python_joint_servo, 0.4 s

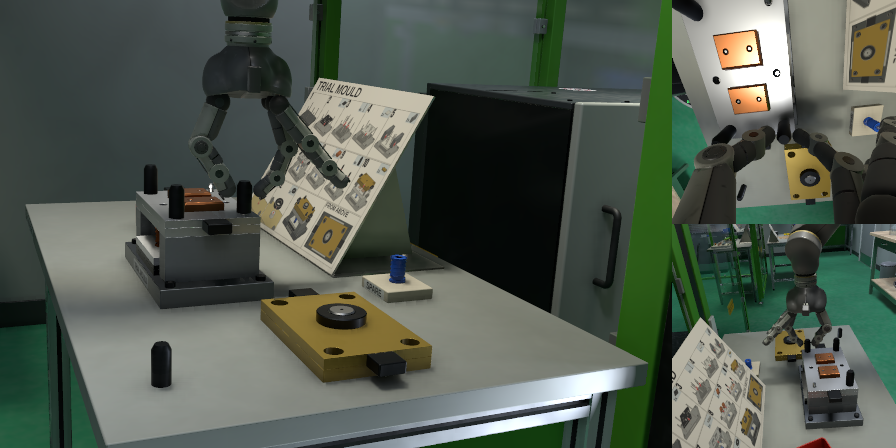R joints 40 34 15 106 -25 48 -11, 530 -247 151, 0 0 -100, 95 -32 0, 23, tips 0 -24 176, 30 122 159, 0 22 178, -30 122 160. Torso joints 810. Camera 41 -1190 340, 55 81 -22, 83 -55 5
arm.servo_j([0.698, 0.590, 0.267, 1.853, -0.442, 0.846, -0.199])
arm.gripper.move(0.023)
arm.move_thumb(0.000, -0.024, 0.176)
arm.move_index(0.030, 0.122, 0.159)
arm.move_middle(0.000, 0.022, 0.178)
arm.move_ring(-0.030, 0.122, 0.160)
torso.move(0.810)

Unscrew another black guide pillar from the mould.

arm.servo_j([0.542, 0.574, 0.073, 1.852, -0.278, 0.835, 0.582])
arm.gripper.move(0.024)
arm.move_thumb(0.000, -0.025, 0.176)
arm.move_index(0.030, 0.124, 0.157)
arm.move_ring(-0.030, 0.125, 0.157)
